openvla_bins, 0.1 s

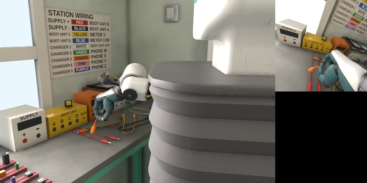R -140 107 835, -28 95 13, -62 -28 73, 0, tips 19 38 106, 20 48 107, 7 45 63, -10 43 56, -22 42 51. Base. Camera 361, 0 -97 -23

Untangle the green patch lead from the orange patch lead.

128 128 128 128 128 128 0 128 128 128 128 128 128 128 128 128 128 128 128 128 128 128 137 148 128
